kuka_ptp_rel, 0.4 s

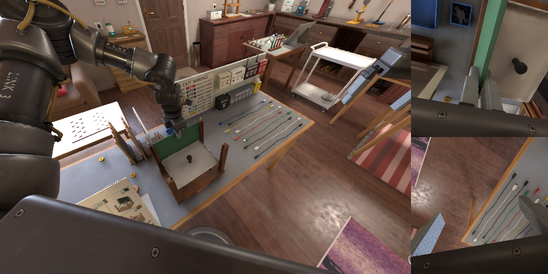R joints 142 33 -132 89 -84 42 132, 520 -361 1233, 0 0 -100, 0 100 0, 110. L joints 115 26 -126 112 -59 12 -50, 495 219 988, 0 0 -100, -67 -74 0, 6. Torso joints 764. Base. Head 12 50. Camera 126 16 1455, 63 13 -77, 21 -98 0

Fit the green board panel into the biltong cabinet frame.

R: PTP_REL {A1 -0.07, A2 -0.10, A3 -0.04, A4 -0.16, A5 0.00, A6 0.04, A7 -0.08}
L: PTP_REL {A1 -0.43, A2 -0.08, A3 -0.07, A4 -0.10, A5 0.15, A6 -0.36, A7 -0.01}
L: GRIP(0.0)
